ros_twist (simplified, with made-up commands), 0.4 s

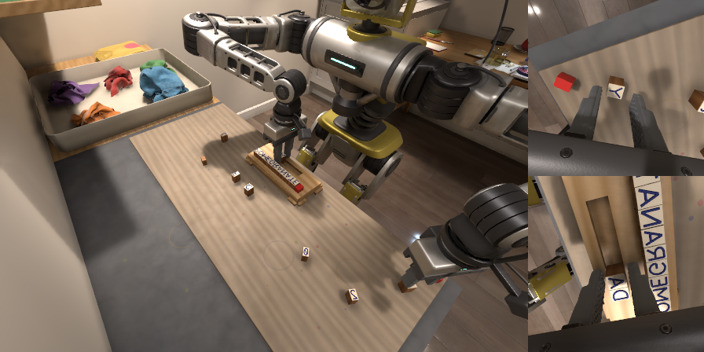R 273 -16 50, 0 0 -100, 100 1 0, 27. L 309 403 69, 0 0 -100, 86 -51 0, 32. Base. Camera 640 348 513, -43 -53 -73, -78 62 2

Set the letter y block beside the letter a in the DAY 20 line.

right_twist: {linear: {x: 0.005, y: -0.003, z: 0.045}, angular: {x: 0.00, y: 0.00, z: 0.02}}
right_gripper: {position: 0.027}
left_twist: {linear: {x: 0.000, y: 0.000, z: 0.000}, angular: {x: 0.00, y: 0.00, z: 0.00}}
left_gripper: {position: 0.032}
cmd_vel: {linear: {x: 0.000, y: 0.000}, angular: {z: 0.000}}
